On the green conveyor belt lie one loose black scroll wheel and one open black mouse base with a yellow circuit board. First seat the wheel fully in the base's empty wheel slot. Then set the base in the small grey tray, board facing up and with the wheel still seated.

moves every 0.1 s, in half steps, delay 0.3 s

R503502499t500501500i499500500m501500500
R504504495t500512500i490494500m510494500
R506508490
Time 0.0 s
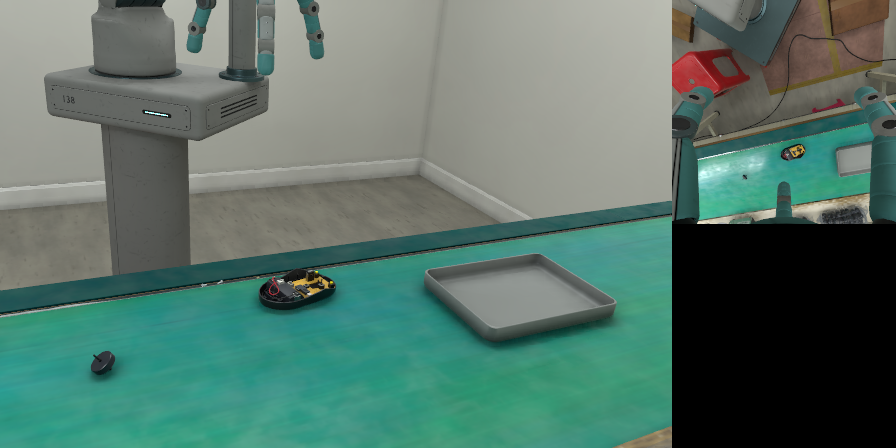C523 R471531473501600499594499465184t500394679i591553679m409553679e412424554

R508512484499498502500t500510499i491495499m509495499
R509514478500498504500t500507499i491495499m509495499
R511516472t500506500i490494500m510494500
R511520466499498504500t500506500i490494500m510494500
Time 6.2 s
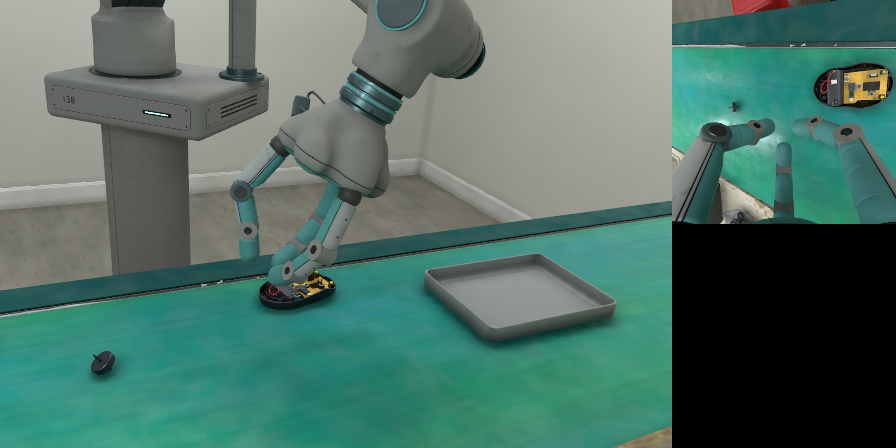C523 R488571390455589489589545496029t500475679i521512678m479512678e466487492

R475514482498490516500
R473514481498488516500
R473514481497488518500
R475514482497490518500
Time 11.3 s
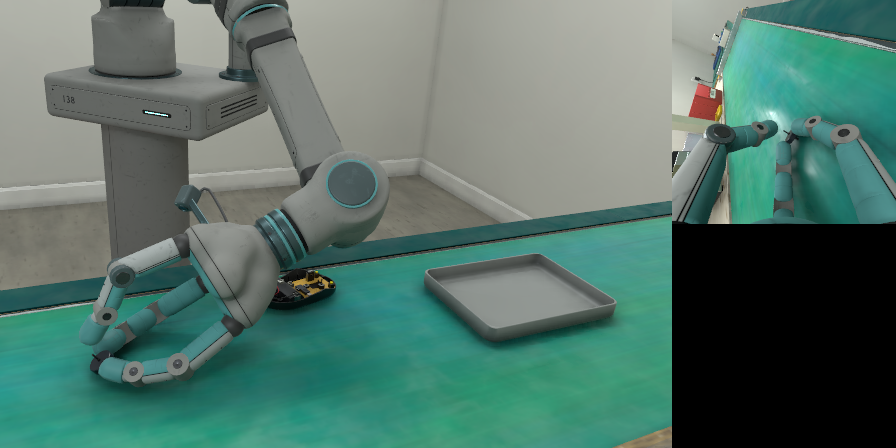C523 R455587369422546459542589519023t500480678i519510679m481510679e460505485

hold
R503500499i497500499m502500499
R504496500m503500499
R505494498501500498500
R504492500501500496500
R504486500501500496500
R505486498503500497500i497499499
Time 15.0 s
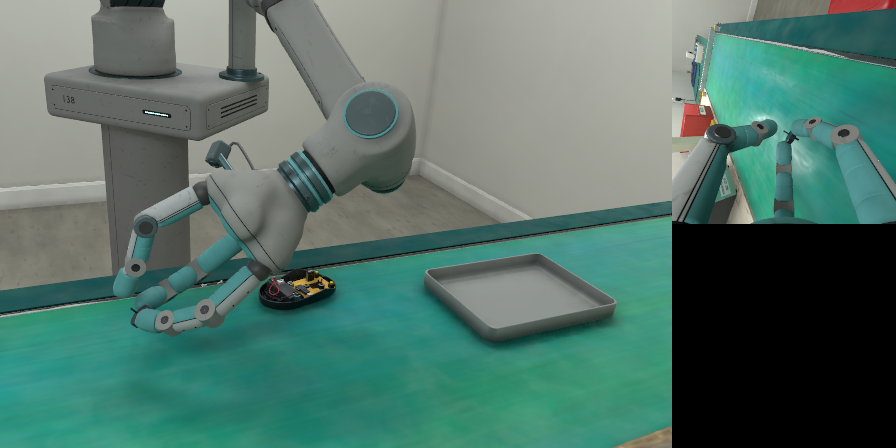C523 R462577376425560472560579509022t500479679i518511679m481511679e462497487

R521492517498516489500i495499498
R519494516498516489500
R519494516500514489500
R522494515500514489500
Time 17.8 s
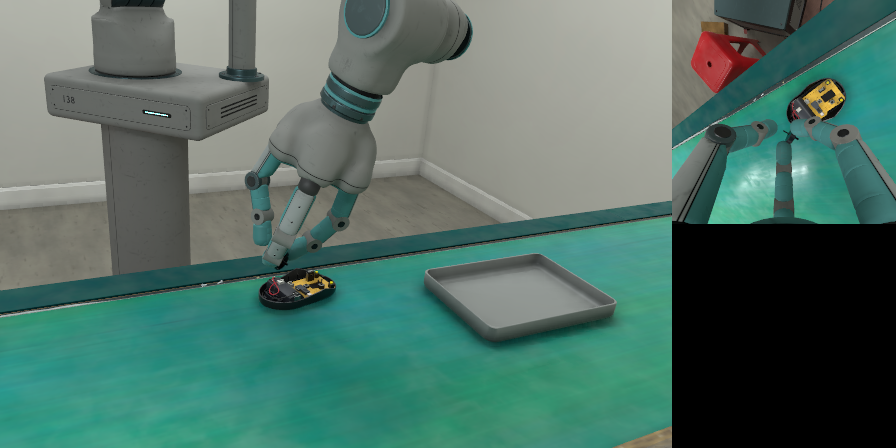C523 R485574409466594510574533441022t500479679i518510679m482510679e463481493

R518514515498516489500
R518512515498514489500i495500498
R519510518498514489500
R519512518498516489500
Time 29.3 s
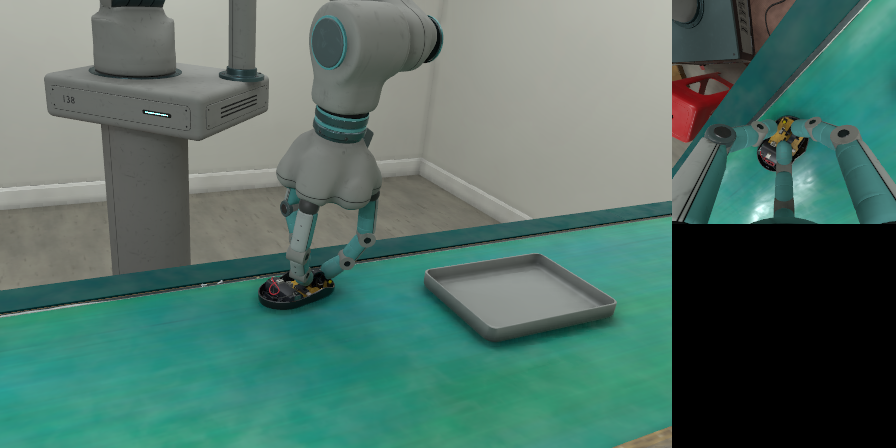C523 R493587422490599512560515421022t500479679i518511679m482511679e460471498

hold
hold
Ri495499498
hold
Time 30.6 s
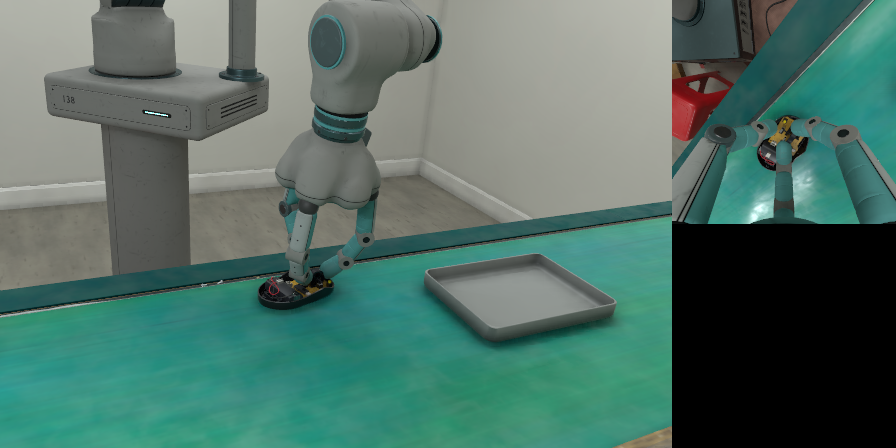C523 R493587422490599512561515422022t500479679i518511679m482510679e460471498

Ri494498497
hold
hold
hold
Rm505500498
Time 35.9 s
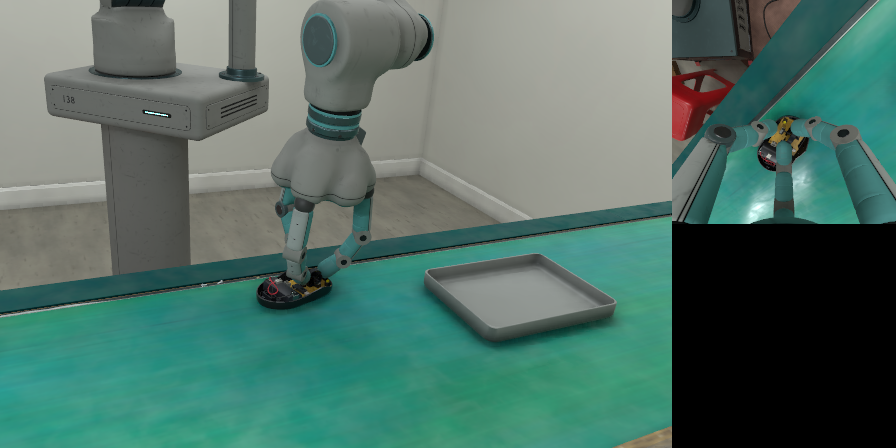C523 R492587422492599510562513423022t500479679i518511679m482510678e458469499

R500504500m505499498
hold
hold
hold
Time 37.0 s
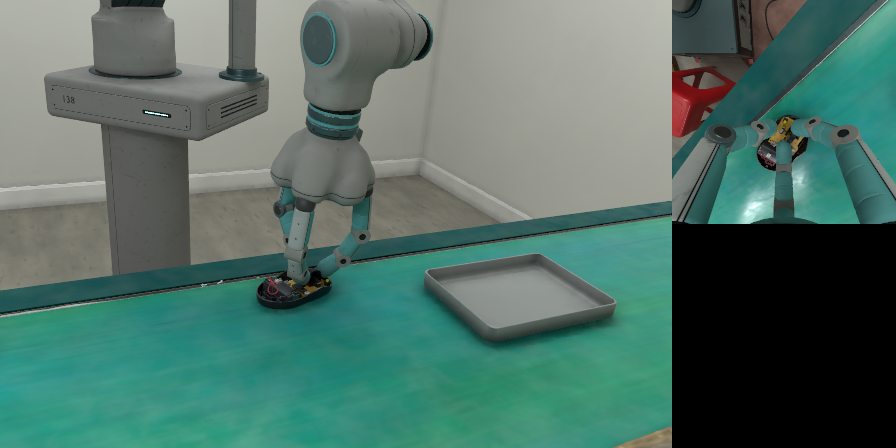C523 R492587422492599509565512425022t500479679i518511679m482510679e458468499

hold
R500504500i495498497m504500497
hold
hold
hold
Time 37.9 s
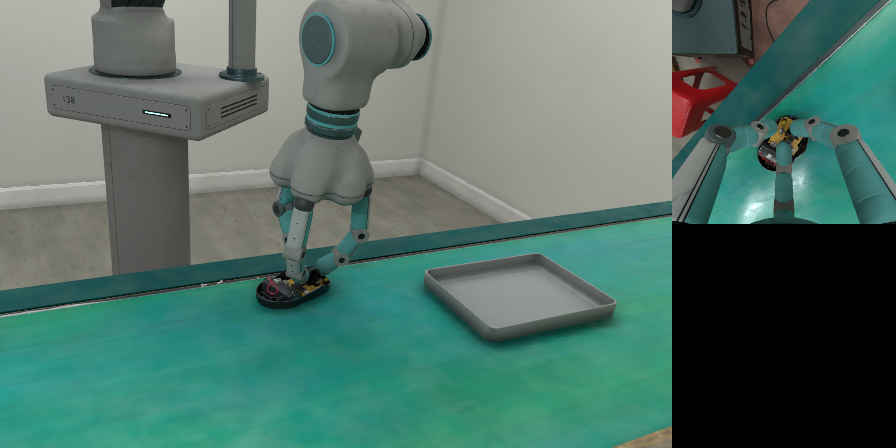C523 R492587423492599509565512425022t500479679i518509678m481511678e458468499

R500504500499498502500
Rm505499498
R502504501502498501500i495500498
hold
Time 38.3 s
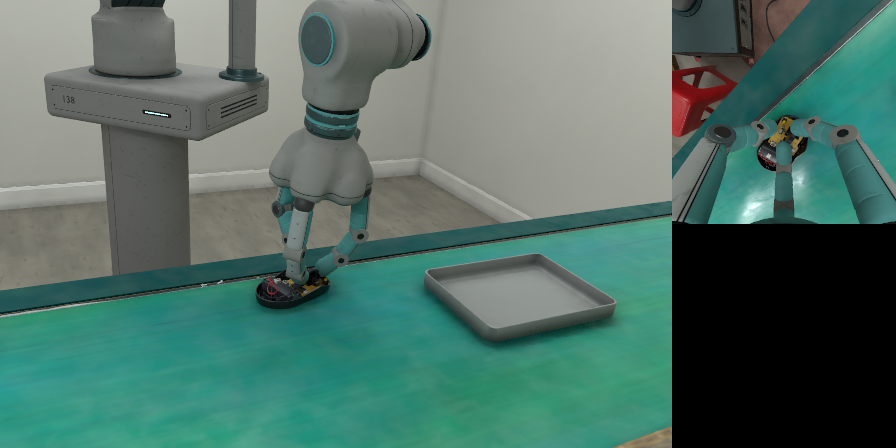C523 R492587423492599509565512425022t500479679i518510679m482510679e458468499

hold
R502502501500498500500m506499498
Ri496500499
hold
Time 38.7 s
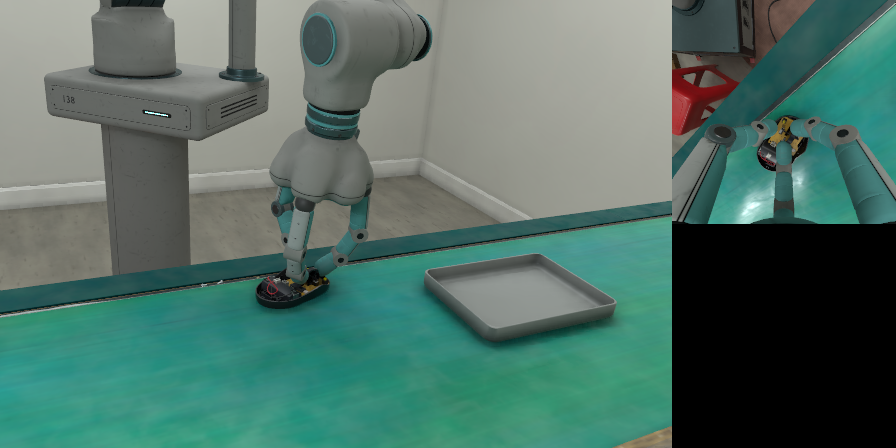C523 R492587423491599509566513426022t500479679i518510679m482510679e458468499

R501504498
R501504498500498500500
Ri495500498
R500504500
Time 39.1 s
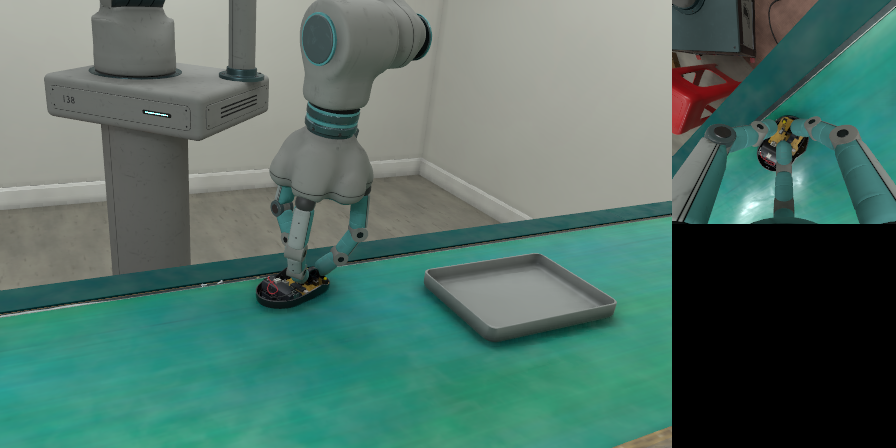C523 R491587423491599509567513427022t500479679i518510679m482510679e458468499

R500504500500498500500m505500498
hold
R501502498
Ri495500497
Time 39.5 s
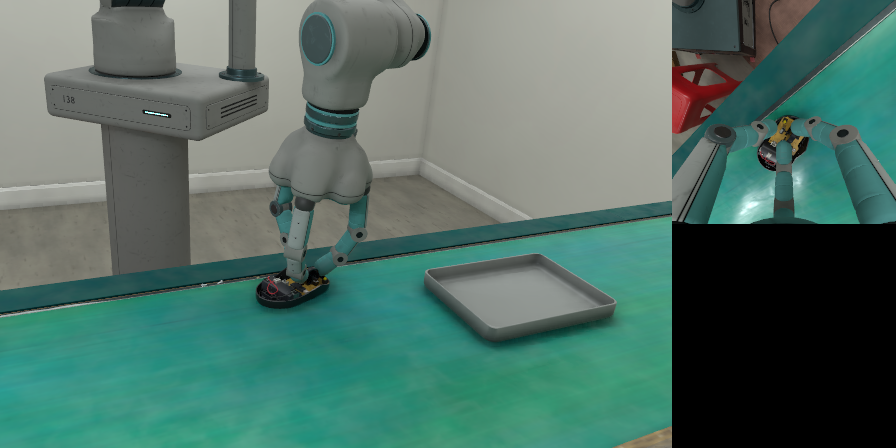C523 R491587423491599509568513428022t500479679i518511679m482510679e458468499

R500504500500498500500m504500498
hold
hold
R503504499499498502500i495499498
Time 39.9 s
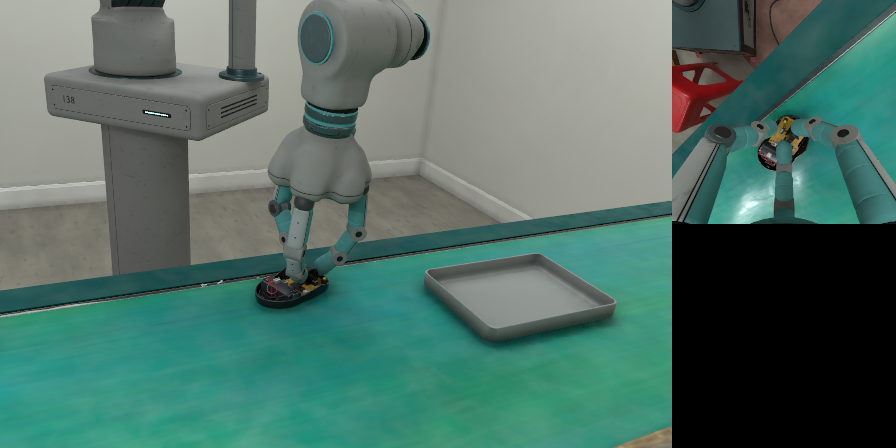C523 R491587423491599509568513428022t500479679i518511679m483510679e458467499

hold
hold
hold
Rt500502499i497499499m503499499
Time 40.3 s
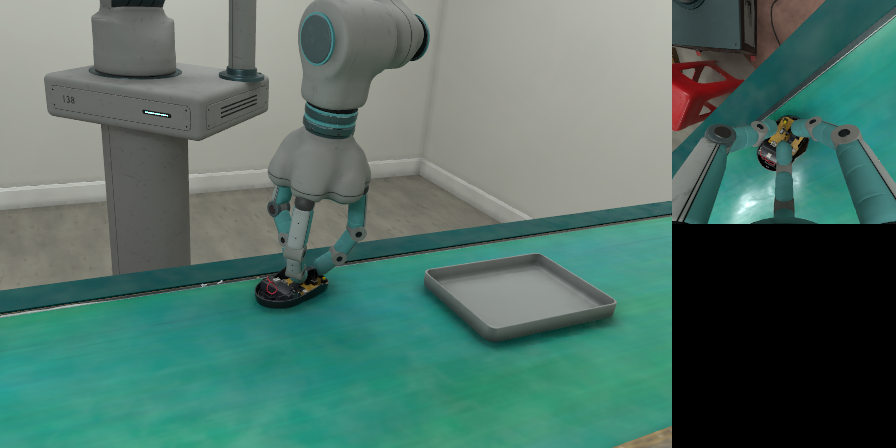C523 R491587423491599509569513429022t500479679i518511678m482511679e458467500

Rt500505498i494497497m506496497
Rt500508497i491495495m510494495
Rt500507497i490495495
Rm510496495
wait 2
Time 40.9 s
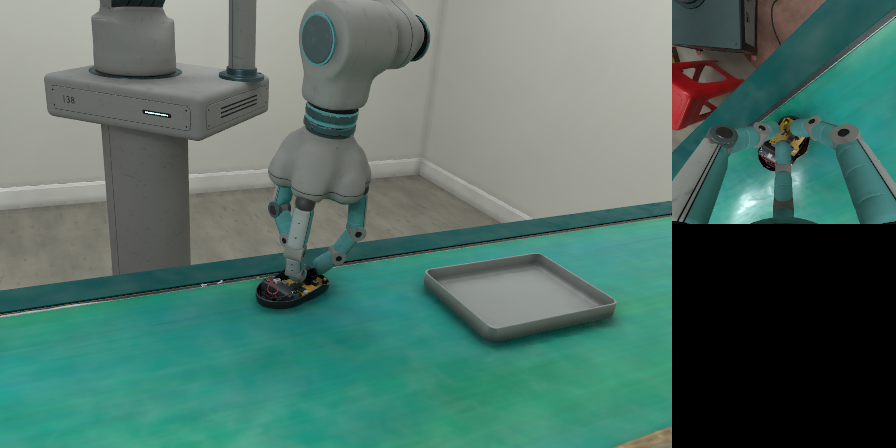C523 R491587423491599508569513429018t500483678i518509678m483508678e458467500

hold
hold
hold
hold
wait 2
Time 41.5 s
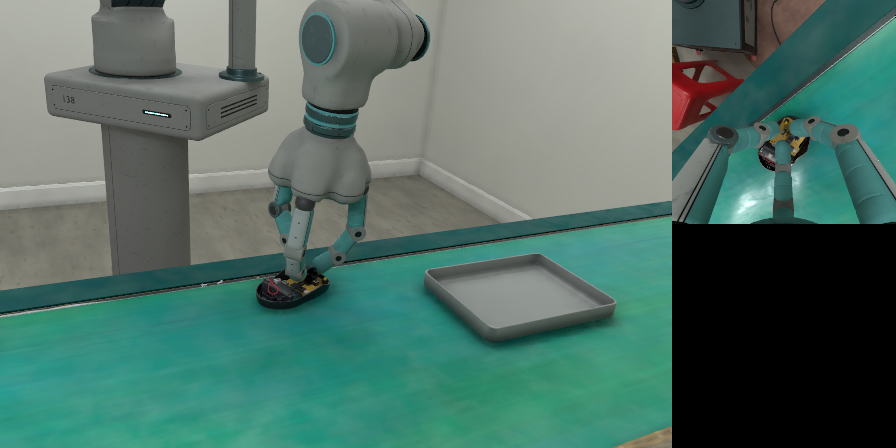C523 R491587423491599508569513429018t500483678i518509678m483508678e458467500

hold
hold
hold
Ri491497496
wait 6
Ri490497496
hold
hold
Rm509497496
hold
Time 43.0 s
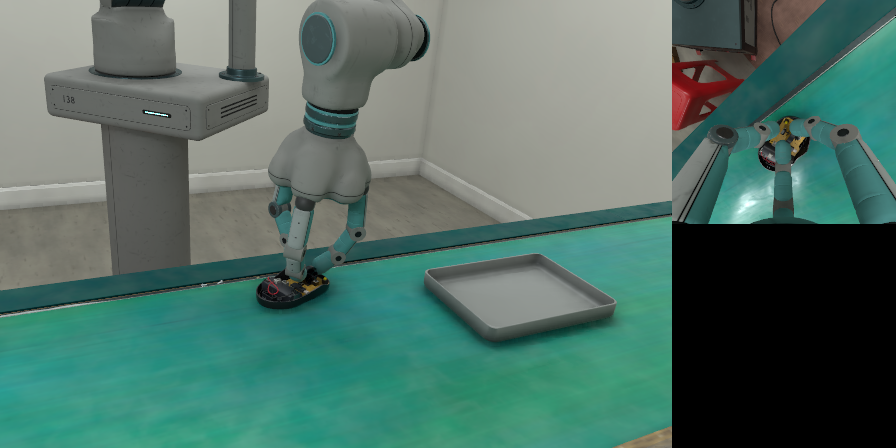C523 R491587423491599508569513429018t500483678i518509678m483508678e458467500

Rt500506497
hold
Ri490498495
hold
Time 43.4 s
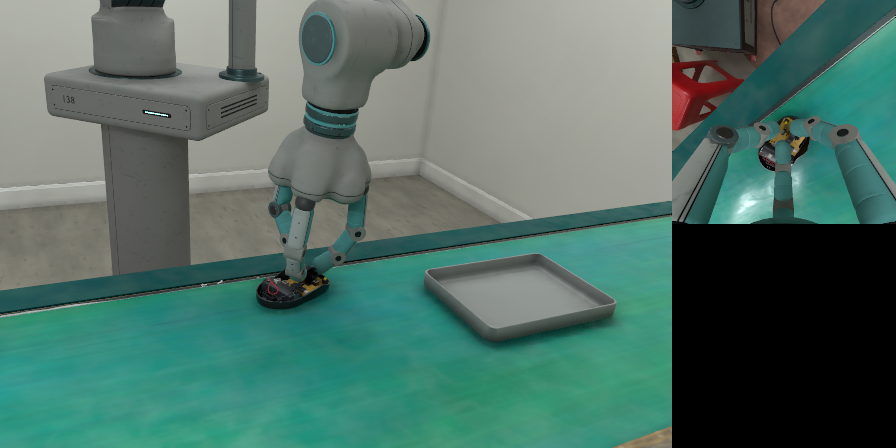C523 R491587423491599508569513429018t500483678i518509678m483508678e458467500

hold
hold
Rm509496495
Ri491498496
hold
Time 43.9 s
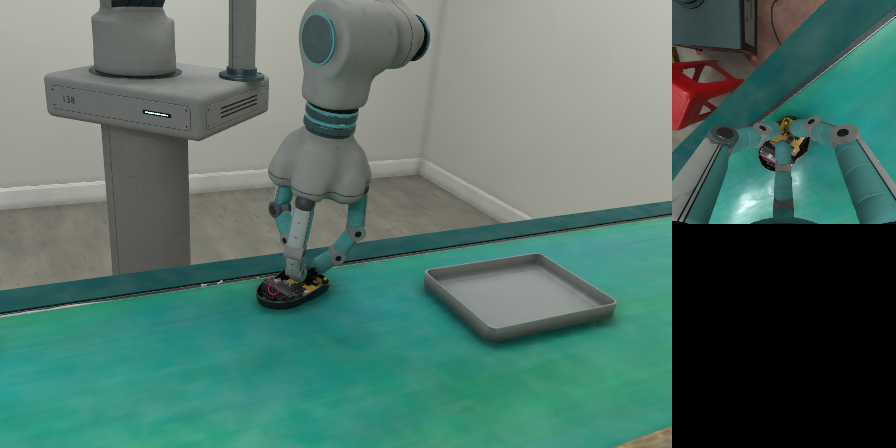C523 R491587423491599508569513429018t500483678i517509678m483509678e458467500

hold
Rm509497496
hold
hold
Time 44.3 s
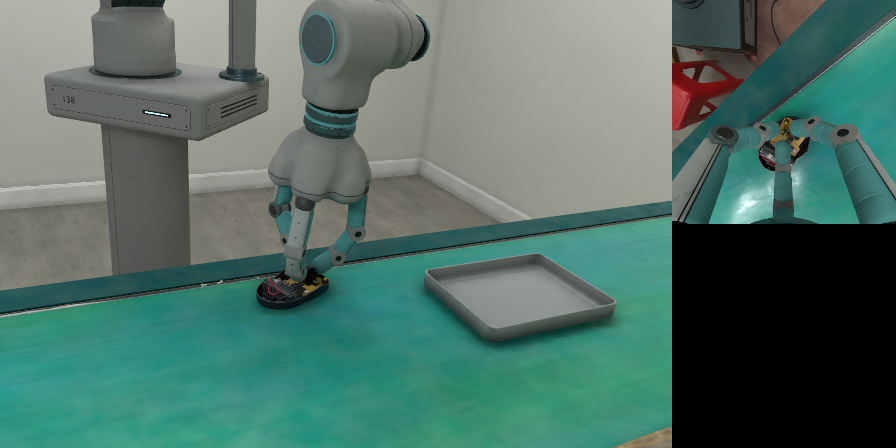C523 R491587423491599508569513429017t500483678i517509678m483508678e458467500

hold
hold
hold
hold
hold
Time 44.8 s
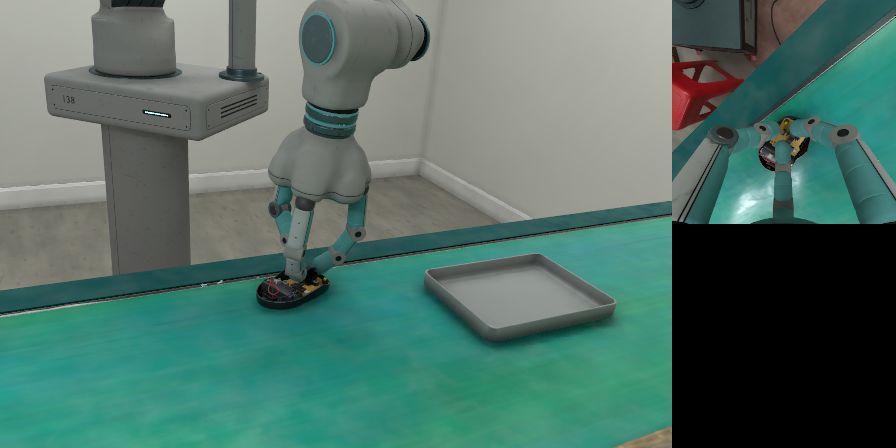C523 R491587423491599508569513429017t500483678i517509678m483508678e458467500

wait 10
R503502499502500501500m509498496
hold
R503502499503500503500
R503504499503500503500
R503504499503500503500t500502499i492496496m509496496
R503502497503500503500m509497495
R503502499503500503500t500499500
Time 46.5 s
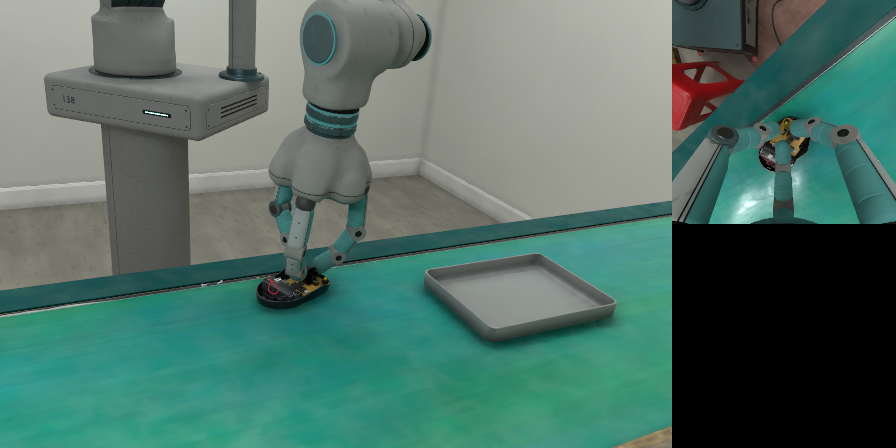C523 R491587423490599510569514429015t500485676i517509678m483508678e458468499

R503502499503500503500
R503504497503500503500i491498496
hold
hold
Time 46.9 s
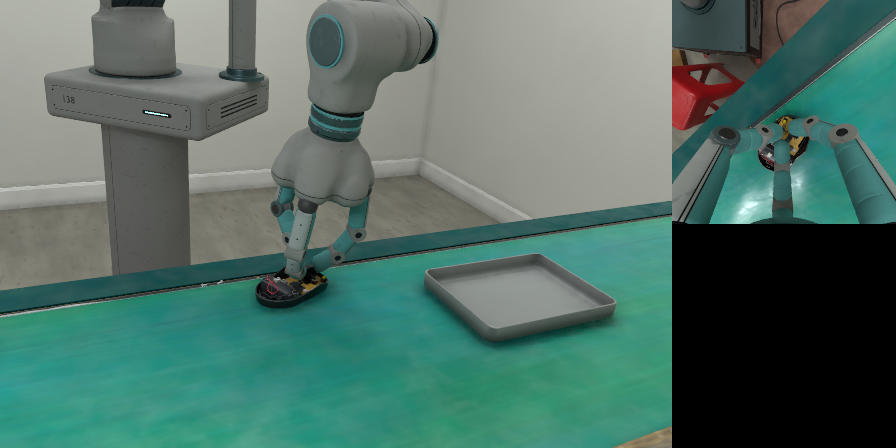C523 R491587423487598512569517430013t500488675i517507677m484506677e459470498

hold
hold
hold
hold
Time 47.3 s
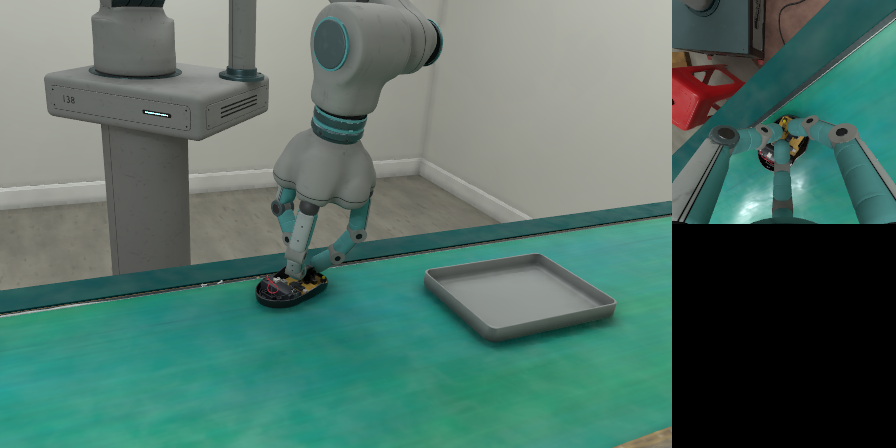C523 R491587423486598513569519430013t500487675i517506677m484506677e460472498

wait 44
Ri492499497m508499497
Rt500498501i494500498m506500498
Rt500497501i495501498m505500498
Ri496501498m504501498
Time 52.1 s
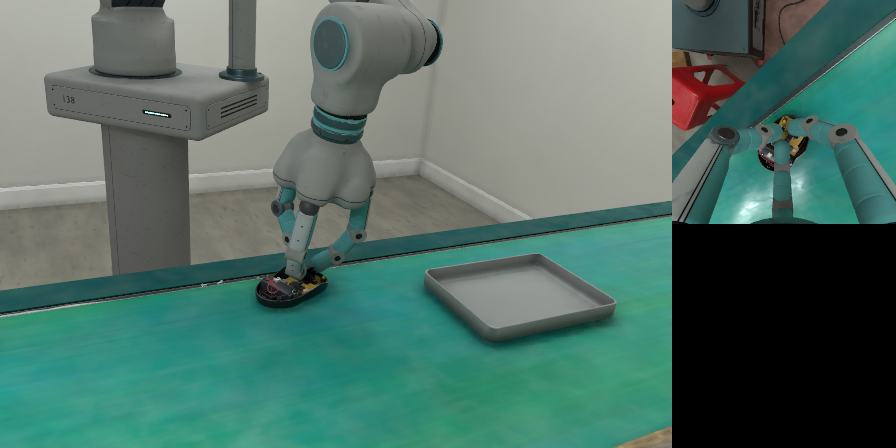C523 R491587423486598513569519430013t500487675i517506677m484506677e460471498

R502502501t500498501
Ri497501499m503501499
Rt500499501i497501499
Rt500499501
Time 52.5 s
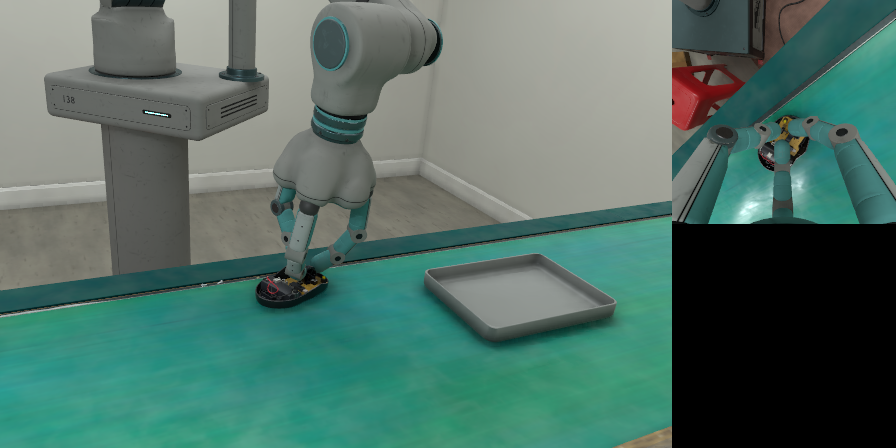C523 R491587423486598513569519430015t500484676i517507677m483507677e460471498

hold
R501504498
Ri498501499
hold
Rm502501499
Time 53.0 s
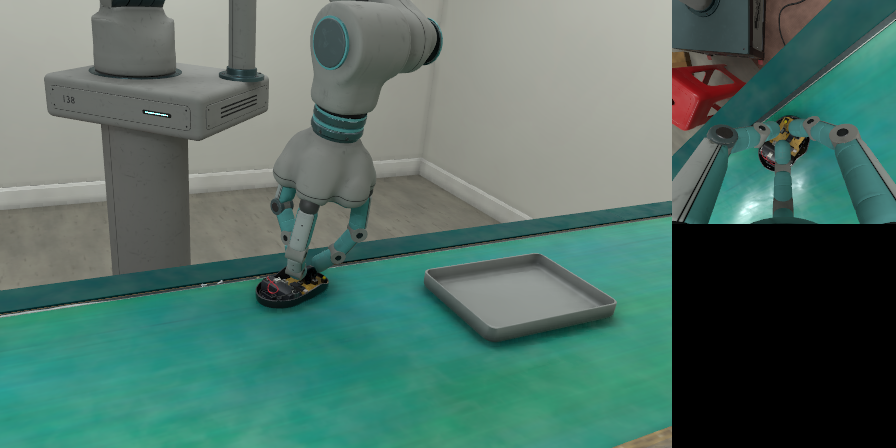C523 R491587423486598513569519430017t500483677i517508677m483508678e460471498

hold
R500504500t500499500i498501500
Rt500496500i500502500m499502500
R500504500t500492501i504504501m495504501
Rt500491501i506505501m493505501
Ri506505501m493505501
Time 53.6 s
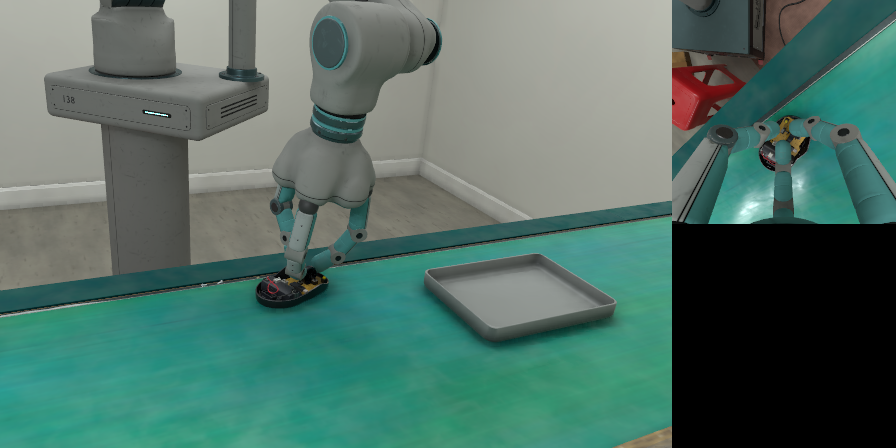C523 R491587423486598513569519430017t500483678i518509677m484508677e460471498

R503502499i504503501m496503501
R503500499m498501501
R503494499
R503490497t500493500i506503500m494503500
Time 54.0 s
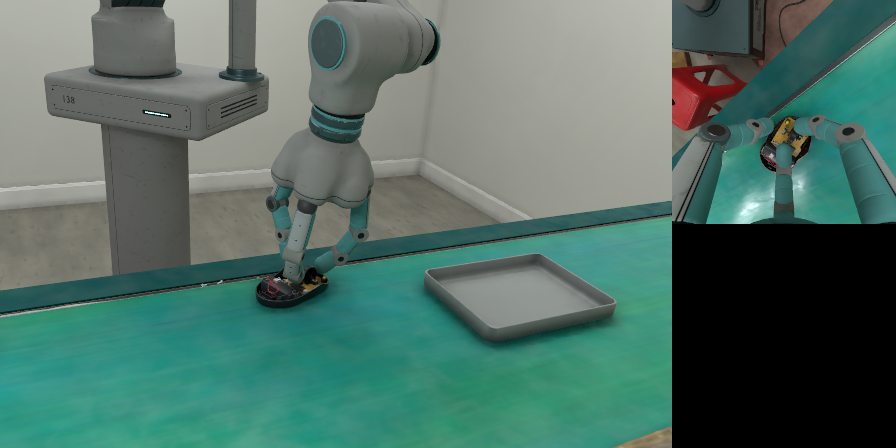C523 R491587423486598513569519430033t500473678i523513678m478513678e460471498

R504488495
R503488497t500492500i506503500m494504500
R503492497t500493500i506504500m493504500
R505496498m495503500
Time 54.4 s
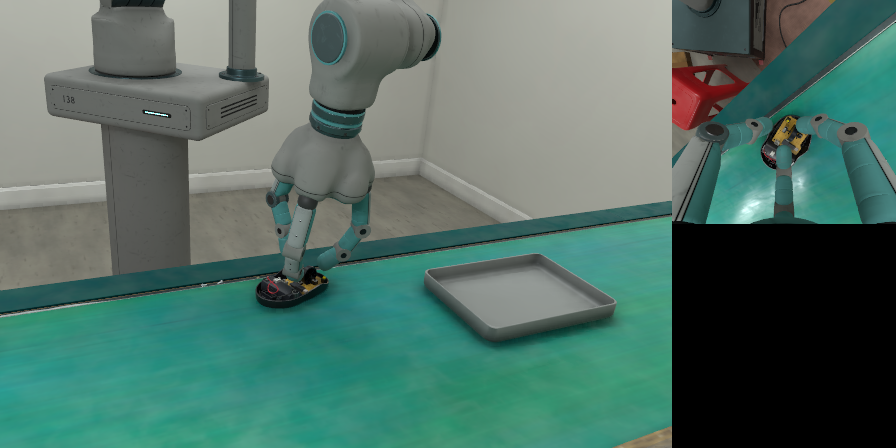C523 R491585423486598513569519430039t500471679i526515679m475515679e459470498

Ri503502500
R503502499
hold
hold
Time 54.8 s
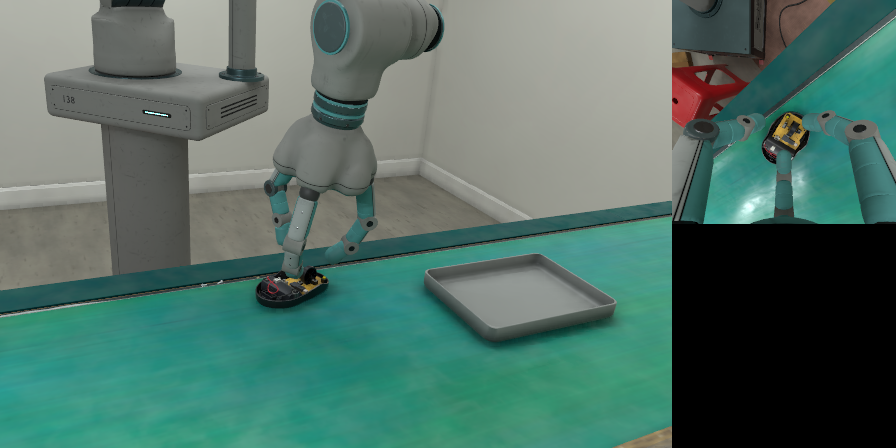C523 R491583423486598513569519430057t500461679i533519679m467519679e459469498

R501502496t500491500i508504500m493504500
R502502494498500499500t500483500i515509500m485508500
R500502494497500497500i514508500m486508500
R498502493495500496500t500491500
R499500491494498493500
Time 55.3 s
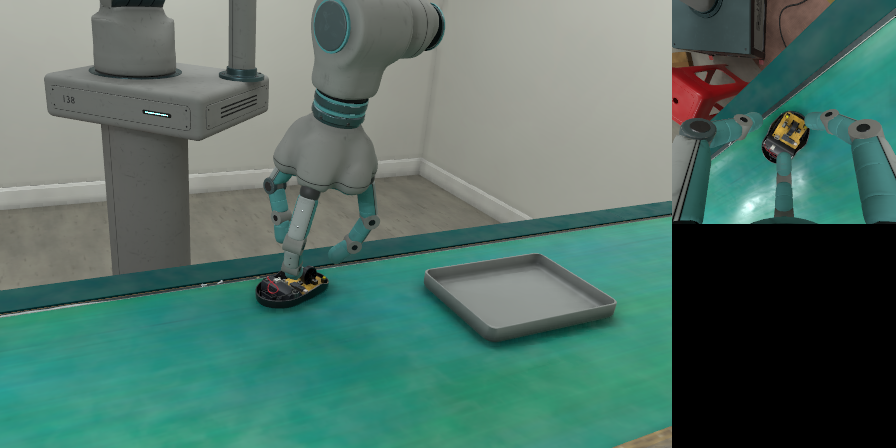C523 R491582422486598513569519430068t500456679i538522679m463522679e459469498

R500500489494498493500
R498502489492500493500
R500502489492500493500
R500502489492498493500
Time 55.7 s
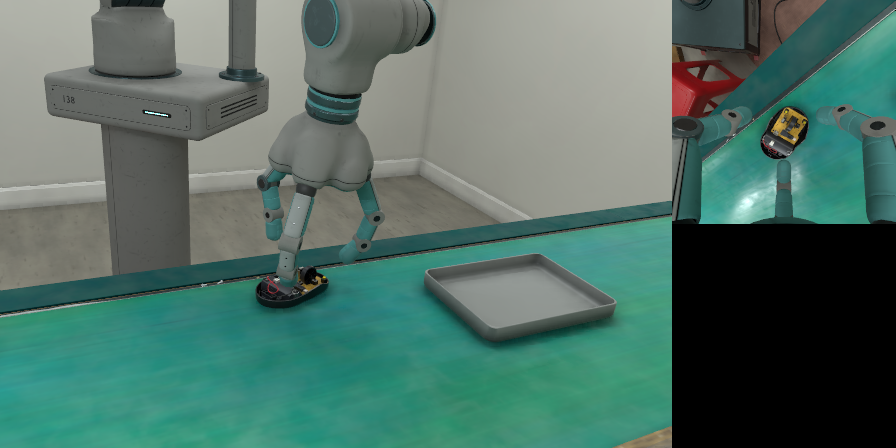C523 R491582421490599509570513430093t500444679i549528679m451528679e458467499

R500504489494498493500
R499506491494498493500
R499506491494500493500
R499506491495500496500
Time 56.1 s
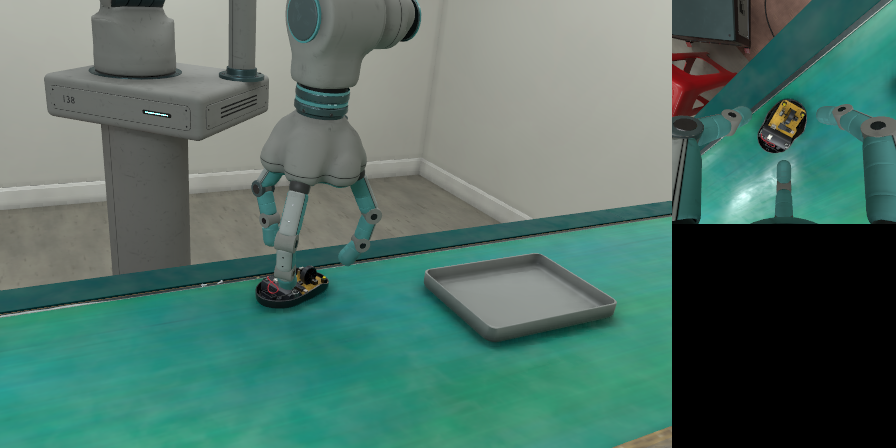C523 R490582418496600503571506430094t500444679i549529679m451528679e455464500

R498510493497500497500
R498512493497500497500
R498512493
R500514494
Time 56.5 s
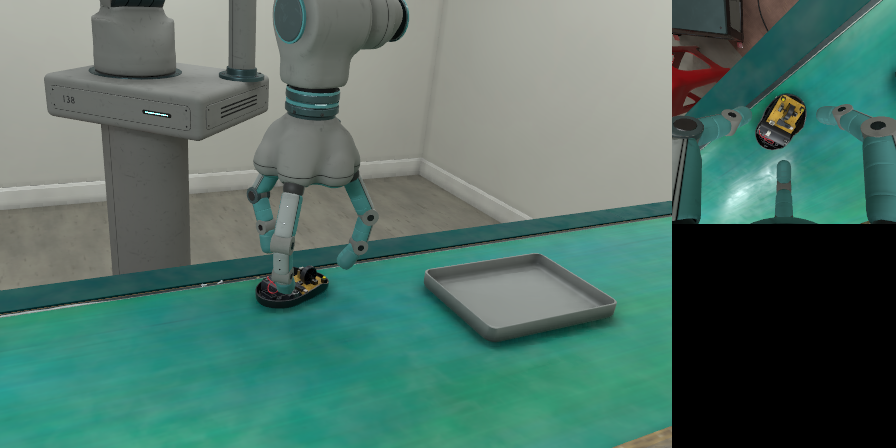C523 R490583417500600500572500430094t500444679i549529679m451528679e454462501

R502516494
R501516496
R501516498
R502516501
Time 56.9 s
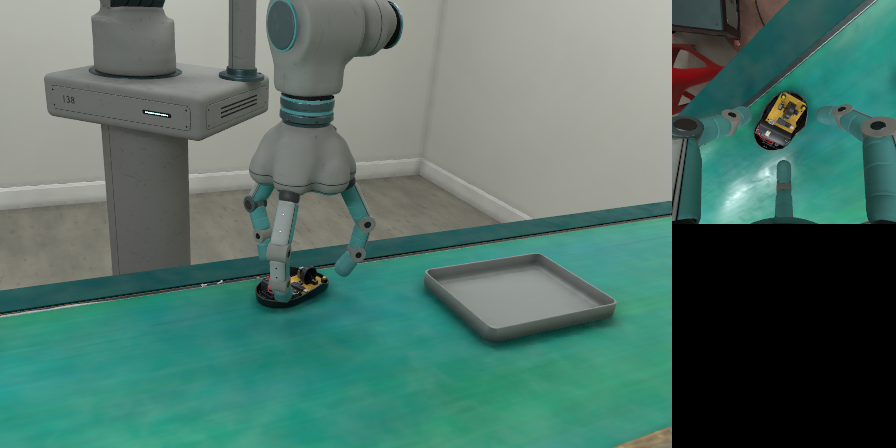C523 R489586415501600499571499430094t500444679i549529679m451528679e453463500

R502516501
R503514499
R503512499
R503510499
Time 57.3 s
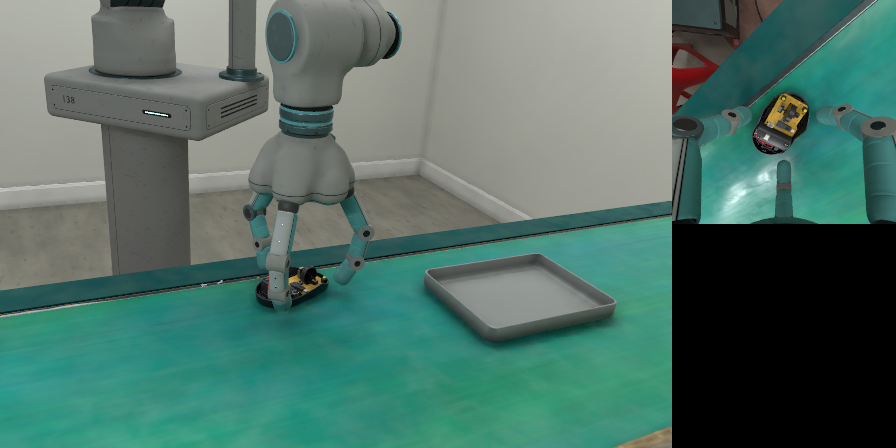C523 R489588415501600499571499430094t500444679i549529679m451528679e454464499

hold
hold
hold
R503504499t500512500i490494500m510494500
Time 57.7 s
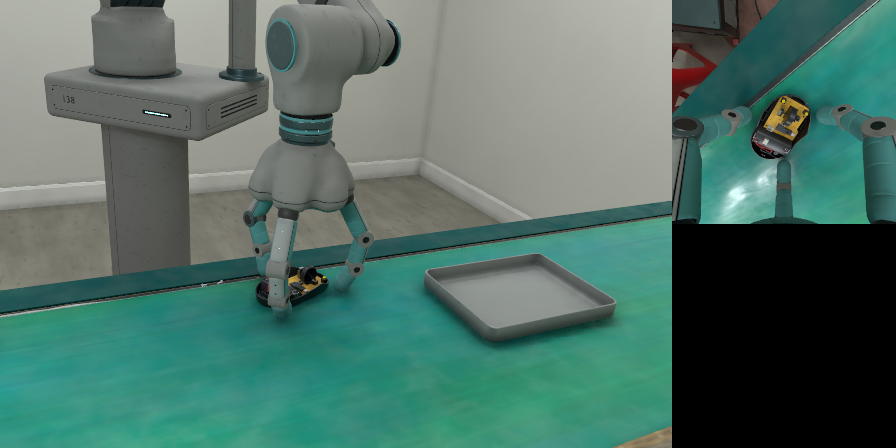C523 R489590415501600499571499430094t500444679i549529679m451528679e454465499

R503506499
Rt500510500i490494500m510494500
Rt500502499i496498499m504498499
Rt500504498i493496497m506496497
Rt500505498m506496497
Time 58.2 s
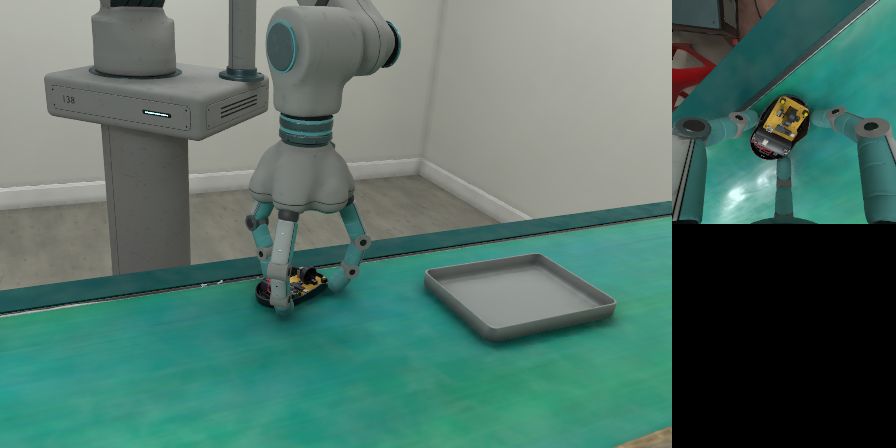C523 R489591415501600499571499430076t500453679i542524679m458524679e454466499

Rt500508499i493495498m506496499
Ri495495499
Ri496494499
Rt500507498
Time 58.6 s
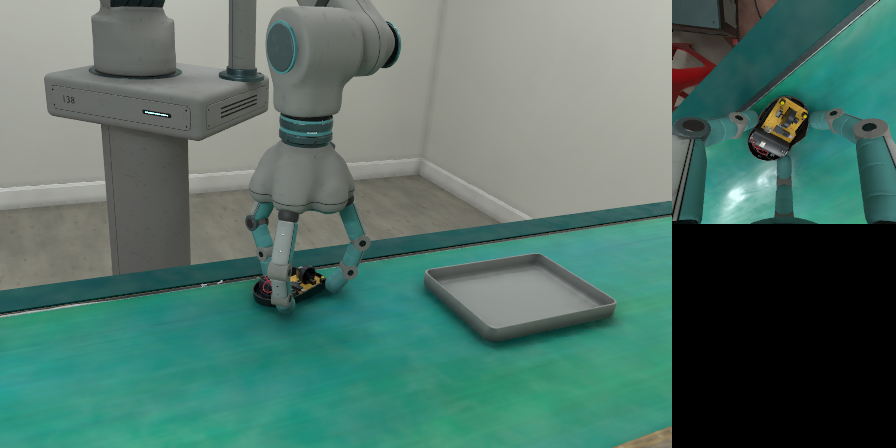C523 R489591415501600499571499430072t500453678i539524678m461523678e454466499

hold
Ri495493498m504495498
hold
hold
